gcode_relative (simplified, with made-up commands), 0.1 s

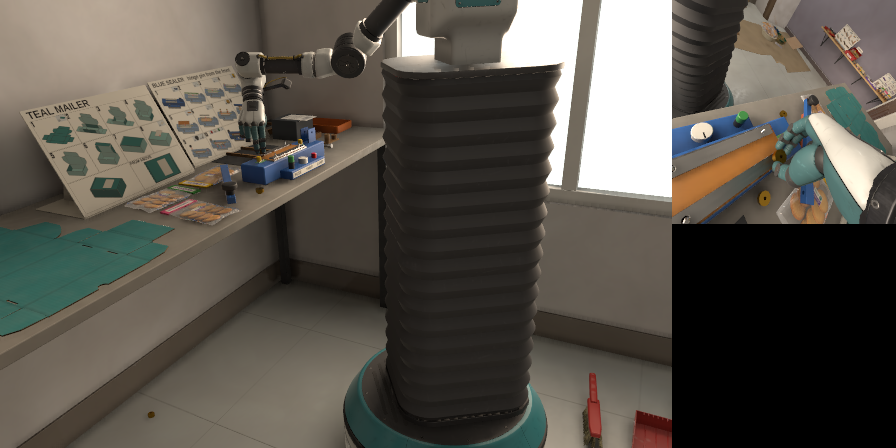R 454 -384 868, 0 1 -100, 6 100 1, 16, tips 15 31 124, 23 62 125, 6 63 125, -10 40 66, -21 39 59. Base. Camera 395 1231 1277, -9 -92 -38, -99 11 -5

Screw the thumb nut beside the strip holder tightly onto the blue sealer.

G91 G1 X0.0 Y0.0 Z0.0 A0.0 B0.0 C0.0 S0.0
M100 (thumb) 0.0 2.0 -0.8
M100 (middle) 0.0 -1.4 0.4
